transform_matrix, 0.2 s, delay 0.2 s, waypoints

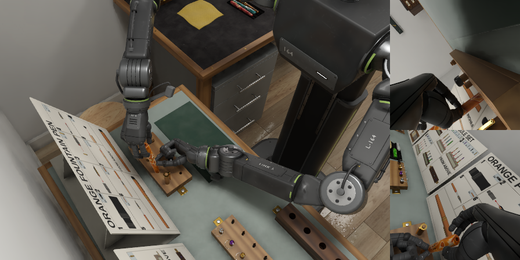R 578 -113 153, -13 5 -99, 79 61 -7, 24, tips 12 21 104, 20 58 105, 5 58 105, -8 34 52, -18 32 48. L 556 -103 68, 96 -25 -14, 26 97 0, 0, tips 13 -35 102, 14 -47 105, 6 -37 58, -9 -35 51, -18 -33 46. Base. Camera 791 344 917, -37 -45 -81, -78 63 0
right matrix: -0.601 0.789 -0.130 0.578 0.791 0.610 0.051 -0.113 0.120 -0.072 -0.990 0.153; gripper: 0.024; thumb: 0.012 0.021 0.104; index: 0.020 0.058 0.105; middle: 0.005 0.058 0.105; ring: -0.008 0.034 0.052; little: -0.018 0.032 0.048
left matrix: -0.135 0.257 0.957 0.556 0.033 0.966 -0.255 -0.103 -0.990 -0.002 -0.139 0.068; gripper: 0.000; thumb: 0.013 -0.035 0.102; index: 0.014 -0.047 0.105; middle: 0.006 -0.037 0.058; ring: -0.009 -0.035 0.051; little: -0.018 -0.033 0.046
base: 0.000 0.000 0.000

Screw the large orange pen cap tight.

right matrix: -0.990 0.084 -0.112 0.580 0.077 0.995 0.070 -0.115 0.117 0.061 -0.991 0.153; gripper: 0.013; thumb: 0.012 0.027 0.104; index: 0.020 0.051 0.105; middle: 0.005 0.051 0.105; ring: -0.009 0.034 0.055; little: -0.018 0.032 0.050
left matrix: -0.134 0.252 0.958 0.561 0.032 0.968 -0.250 -0.102 -0.990 -0.003 -0.138 0.068; thumb: 0.014 -0.039 0.101; index: 0.015 -0.041 0.103
